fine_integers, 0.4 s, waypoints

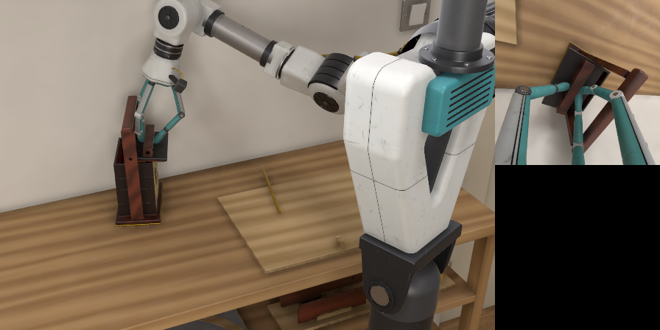R 723 -64 181, 21 23 -95, 63 71 31, 11, tips 0 -24 199, 5 4 199, -3 4 199. Base. Camera -393 725 878, 61 -61 -50, -71 -70 -1
72339,-6426,18149,10608,28027,4447,1094,0,-2399,19872,453,425,19920,-337,423,19946,0,0,0

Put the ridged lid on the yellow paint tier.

72292,-6459,18155,10608,28028,4447,0,0,-1896,19802,-82,-27,19670,240,-139,19699,3,2,0
